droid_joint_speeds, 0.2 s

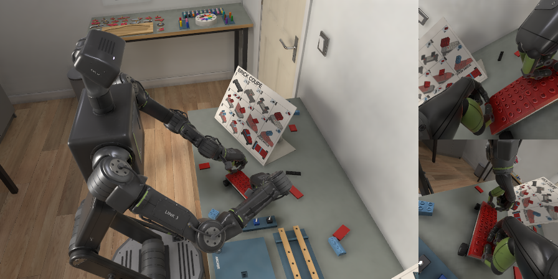R joints 50 21 -48 69 83 -83 -72, 497 -74 57, -1 3 -100, -22 97 4, 0, tips 17 36 107, 18 57 108, 6 43 74, -10 40 66, -22 39 60. L joints 33 18 -62 109 -3 -102 84, 450 67 50, 9 -2 -100, -91 -42 -7, 0, tips 17 -37 107, 18 -56 108, 6 -44 75, -10 -40 66, -21 -39 60. Torso joints 464. Base. Camera 260 -811 1061, 7 73 -68, 99 -14 -5

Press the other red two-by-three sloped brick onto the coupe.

[0.00, 0.00, 0.00, -0.01, 0.00, 0.00, -0.01, 1.00, 0.005, 0.003, -0.003, 0.000, 0.000, 0.000, 0.000, 0.000, 0.000, 0.000, 0.000, 0.000, 0.000, 0.000, 0.000, 0.00, 0.00, 0.00, 0.00, 0.00, 0.00, 0.00, 0.98, 0.000, 0.004, 0.006, 0.000, -0.006, 0.006, 0.000, 0.000, 0.000, 0.000, 0.000, 0.000, 0.000, 0.000, 0.000, 0.000, 0.000, 0.000, 0.00]
